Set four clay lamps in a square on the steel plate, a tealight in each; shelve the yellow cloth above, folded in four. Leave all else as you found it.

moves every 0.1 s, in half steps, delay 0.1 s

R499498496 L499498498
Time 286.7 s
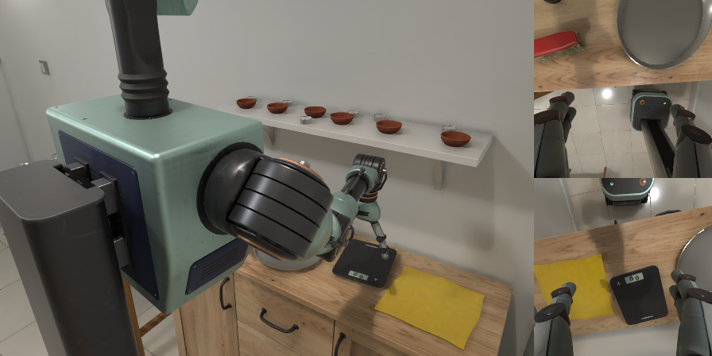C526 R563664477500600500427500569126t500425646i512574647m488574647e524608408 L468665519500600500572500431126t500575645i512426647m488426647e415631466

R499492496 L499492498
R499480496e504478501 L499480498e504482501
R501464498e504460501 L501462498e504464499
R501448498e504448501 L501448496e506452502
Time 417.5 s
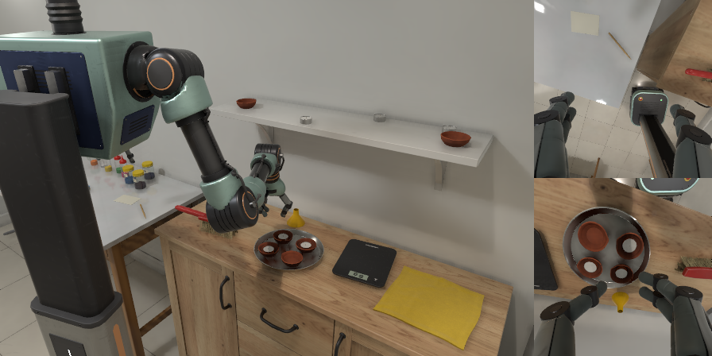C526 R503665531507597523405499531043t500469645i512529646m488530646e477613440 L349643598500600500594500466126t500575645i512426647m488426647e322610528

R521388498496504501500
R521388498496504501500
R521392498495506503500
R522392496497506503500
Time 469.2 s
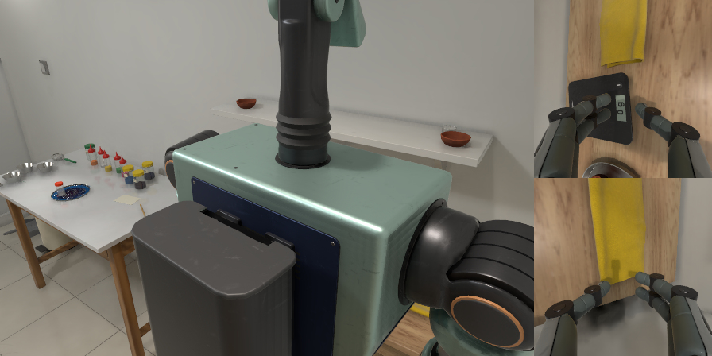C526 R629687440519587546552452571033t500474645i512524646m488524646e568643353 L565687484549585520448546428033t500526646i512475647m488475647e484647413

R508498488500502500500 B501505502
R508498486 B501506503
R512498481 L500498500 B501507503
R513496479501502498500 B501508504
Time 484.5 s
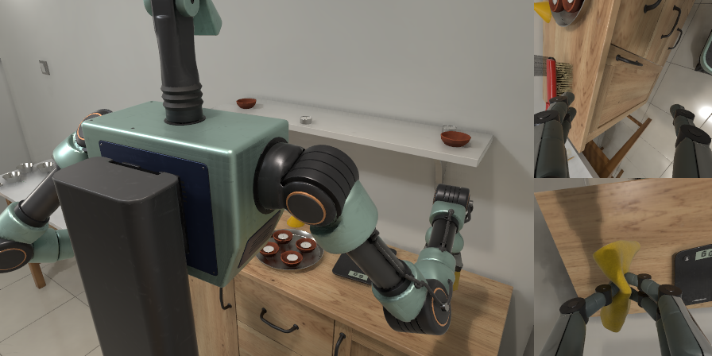C526 R611672457509599513423499563004t500488646i512509646m488509646e566634384 L427696502530581551475558423126t500575646i512426646m488426646e356620421

hold
hold
hold
hold
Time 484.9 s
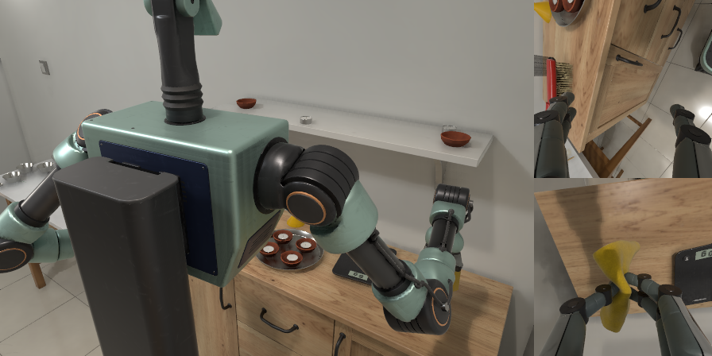C526 R611672457509599513423499563004t500488646i512509646m488509646e566634384 L427696502530581551475558423126t500575646i512426646m488426646e356620421

hold
hold
hold
hold
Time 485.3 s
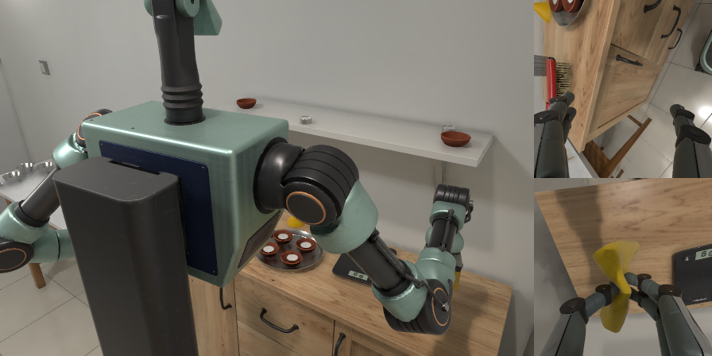C526 R611672457509599513423499563004t500488646i512509646m488509646e566634384 L427696502530581551475558423126t500575646i512426646m488426646e356620421

hold
hold
hold
hold
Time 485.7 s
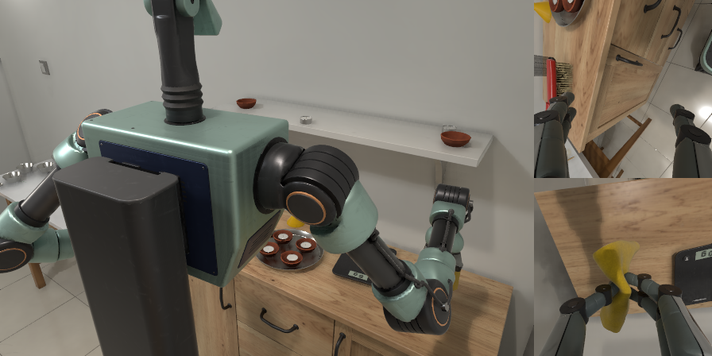C526 R611672457509599513423499563004t500488646i512509646m488509646e566634384 L427696502530581551475558423126t500575646i512426646m488426646e356620421

hold
hold
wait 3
R498494499502504501500
R498490499502508501500
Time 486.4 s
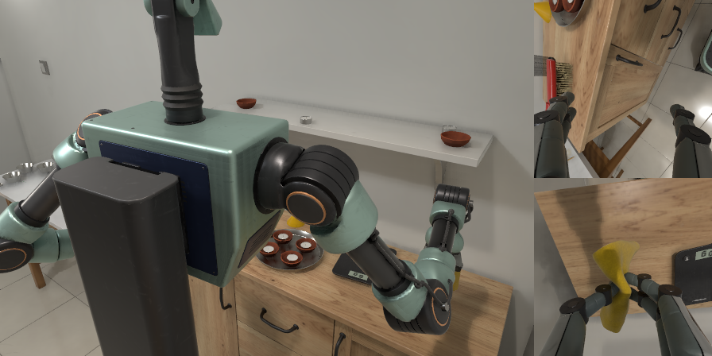C526 R611672457509599513423499563004t500488646i512509646m488509646e566634384 L427696502530581551475558423126t500575646i512426646m488426646e356620421

R496488499504512501500
R495486496506516502500
R493482496508520502500
R493478496509524505500
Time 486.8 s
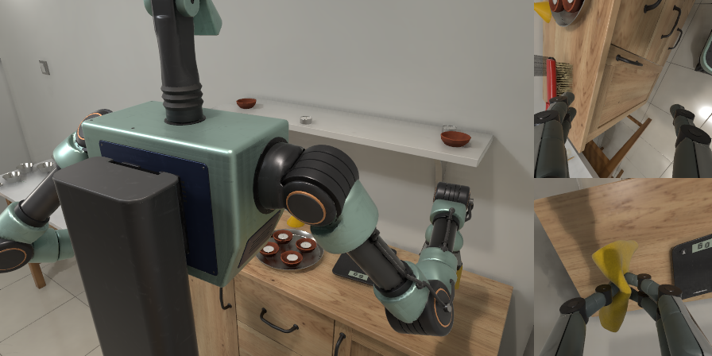C526 R611670457509598515429496570004t500488646i512509646m488509646e566633383 L427696502530581551475558423126t500575646i512426646m488426646e356620421

R490474497510528507500
R490472499510530507500
R487470500512532508500
R485468500512532508500
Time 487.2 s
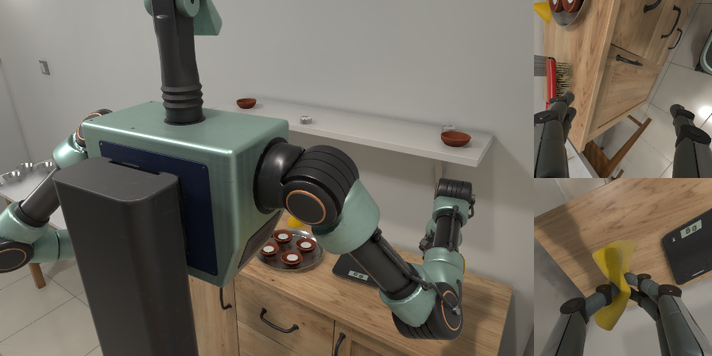C526 R609665457508598521445487582003t500488646i512508646m488509646e568632379 L427696502530581551475558423126t500575646i512426646m488426646e356620421

R486466498512532510500t500521489
R485464500511532512500
R487464500511532512500
R485464500511532512500
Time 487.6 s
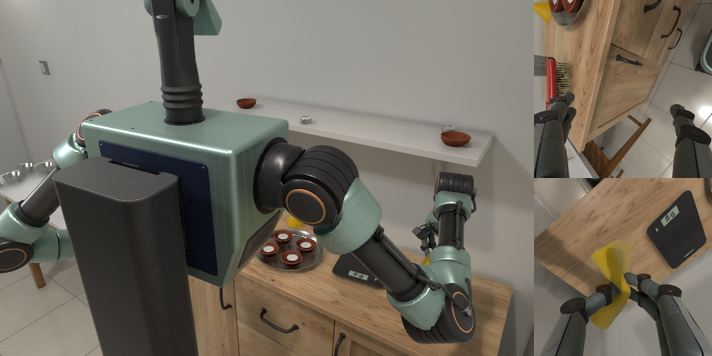C526 R606658458507596527466477591003t500488645i512508646m488509646e571630375 L427696502530581551475558423126t500575646i512426646m488426646e356620421

R485464500509532511500
R485464502509532513500
R485466502509532513500
R483466501509532513500
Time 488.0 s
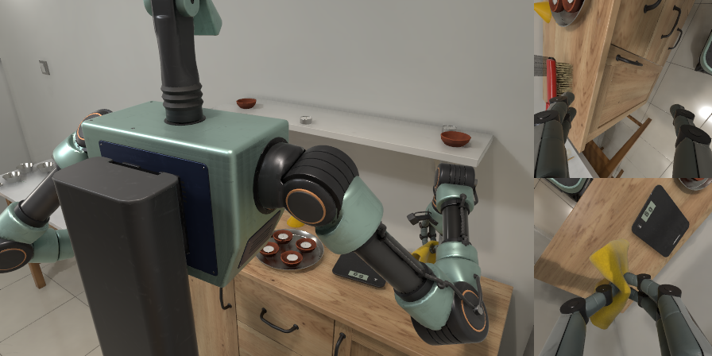C526 R603652458506595532490469595003t500489645i512508646m488509646e574627372 L427696502530581551475558423126t500575646i512426646m488426646e356620421

R483466501508532515500
R484464504508532515500
R484462506508532517500
R482458505508532517500
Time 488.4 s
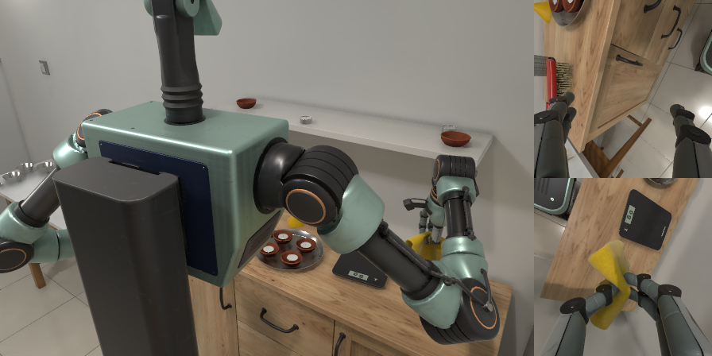C526 R600645459504593536514464592003t500489645i512508646m488509646e576624370 L427696502530581551475558423126t500575646i512426646m488426646e356620421

R479446506509532517500
R474438509512530516500
R472428511512526516500
R469420514512522516500
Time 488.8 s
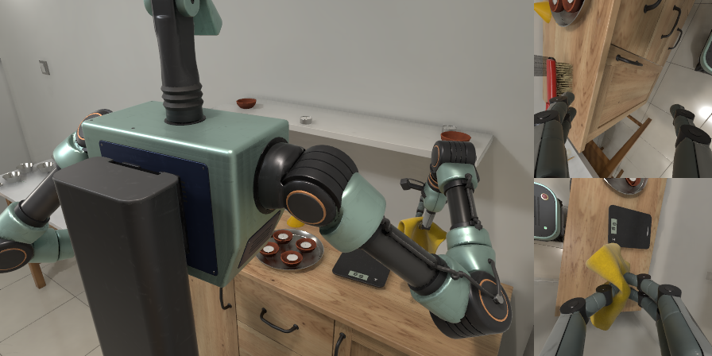C526 R596634461502591541538461584003t500489645i512508646m488509646e580620370 L427696502530581551475558423126t500575646i512426646m488426646e356620421

R469412514512518516500
R468408516511514514500
R473408515512508510500
R475410515512504508500
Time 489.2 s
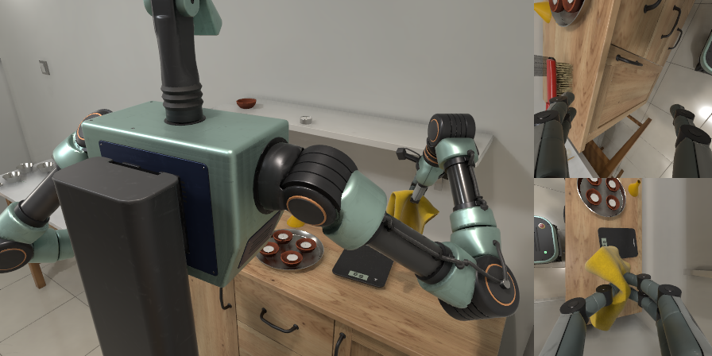C526 R589616465498587548551459576003t500489645i512508646m488509647e584615374 L427696502530581551475558423126t500575646i512426646m488426646e356620421

R480410513513502504500
R483408509516498501500
R485404508520496497500
R485404508522494496500
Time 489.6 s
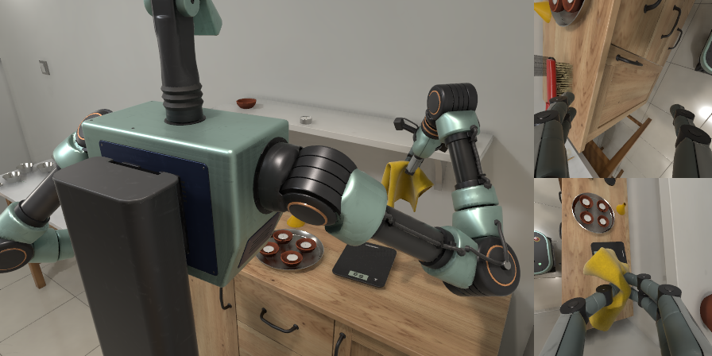C526 R586598468497582557552453571003t500489645i512508646m488510647e587610381 L427696502530581551475558423126t500575646i512426646m488426646e356620421

R485408508523496492500
R485412510526496489500
R489420517527496485500
R495430526528498483500
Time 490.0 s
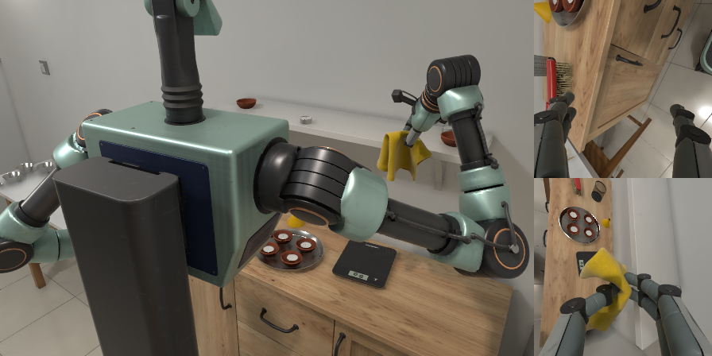C526 R583579470499571570546438564003t500489645i512509646m488510647e591603385 L427696502530581551475558423126t500575646i512426646m488426646e356620421

R499440533528500483500
R503446540528500483500
R508456550523498484500
R511466562519500487500
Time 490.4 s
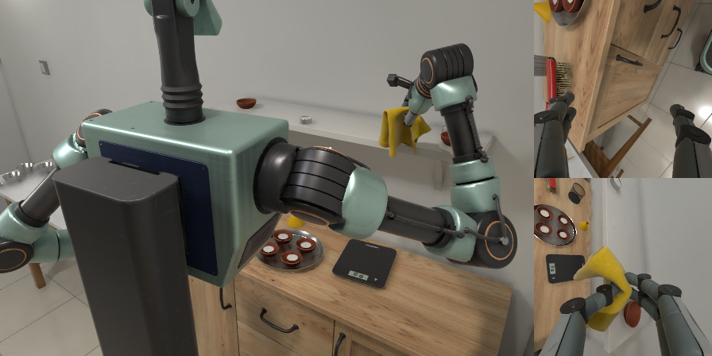C526 R584567478506557582537422551003t500490645i512509647m488510647e590603392 L427696502530581551475558423126t500575646i512426646m488426646e356620421

R511478570509504490500
R508488573500510492500
R507492575494516492500
R505494576490520491500
